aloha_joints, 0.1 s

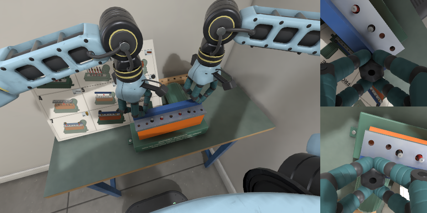R joints 127 64 -111 125 -71 91 134, 381 -228 963, 0 0 -100, -24 97 0, 0, tips 19 -7 129, 19 6 128, -19 6 129, -19 -7 130. L joints 97 13 -80 100 -82 100 -132, 381 -31 965, 0 0 -100, -76 65 -1, 1, tips 19 6 129, 19 -11 131, -19 -8 130, -19 6 130. Torso joints 603. Base. Head -17 52. Camera 127 -24 1295, 59 -18 -79, -29 -96 0
[1.693, 0.226, -1.395, 1.749, -1.424, 1.742, -2.300, 0.01, 0.019, 0.006, 0.129, 0.019, -0.011, 0.131, -0.019, -0.008, 0.130, -0.019, 0.006, 0.130, 2.212, 1.113, -1.942, 2.177, -1.233, 1.588, 2.344, 0.00, 0.019, -0.007, 0.129, 0.019, 0.006, 0.128, -0.019, 0.006, 0.129, -0.019, -0.007, 0.130, 0.603, 0.000, 0.000, 0.000, -0.295, 0.907]

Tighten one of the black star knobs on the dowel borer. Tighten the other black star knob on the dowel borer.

[1.697, 0.228, -1.399, 1.754, -1.419, 1.739, -2.137, 0.06, 0.019, 0.014, 0.130, 0.019, -0.013, 0.130, -0.019, -0.013, 0.130, -0.019, 0.013, 0.130, 2.197, 1.116, -1.920, 2.180, -1.232, 1.597, 2.189, 0.02, 0.019, -0.013, 0.130, 0.019, 0.011, 0.129, -0.019, 0.011, 0.129, -0.019, -0.010, 0.129, 0.603, 0.000, 0.000, 0.000, -0.293, 0.907]
